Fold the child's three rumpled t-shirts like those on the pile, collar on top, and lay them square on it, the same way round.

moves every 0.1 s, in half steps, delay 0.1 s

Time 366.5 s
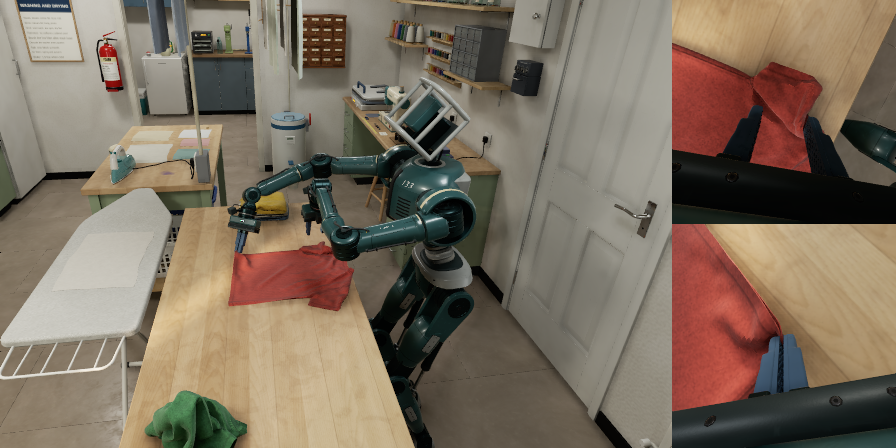C527 R415722620480583448406499535003e491657680 L487705632491596527594500534045e512666543

L517516533
L511512520498502500500
hold
L502500502
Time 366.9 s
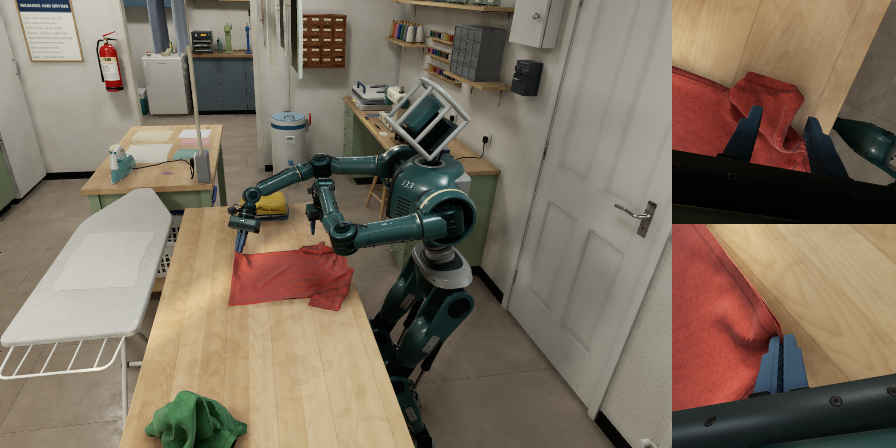C527 R415722620480583448406499535003e491657680 L490708638493597524595499531045e511667552

hold
hold
L500504502
L502510502
L504516503498502500500
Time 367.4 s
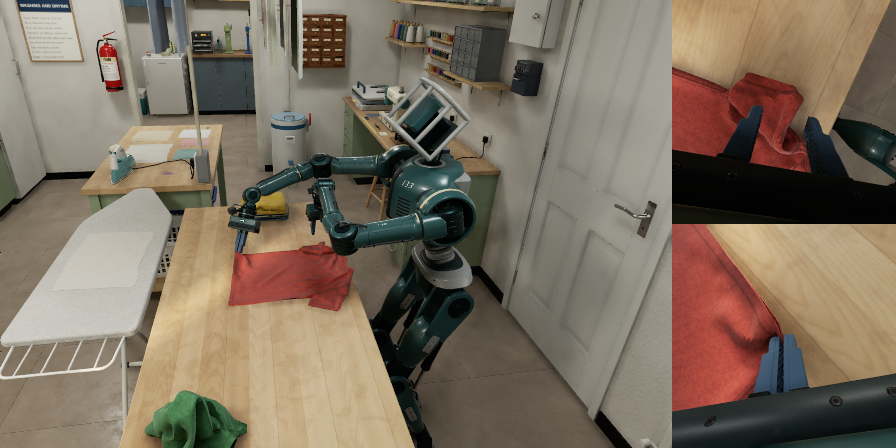C527 R415722620480583448406499535003e491657680 L490708638492597524595499531045e511667552

L505524505498504500500
L507534507498506500500
L505540509498506500500
L503544507498506500500
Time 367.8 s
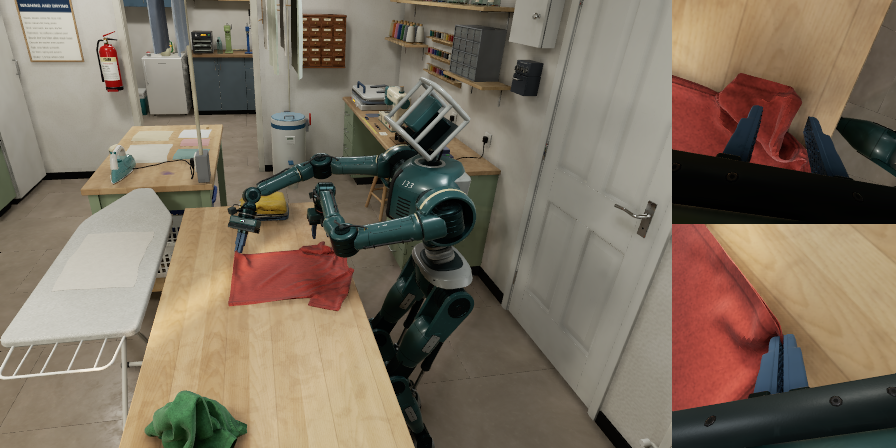C527 R415722620480583448406499535003e491657680 L492714640494597523596500528045e512669553

L501544506500504500500
L499538504
L500530502500502500500
L502522500
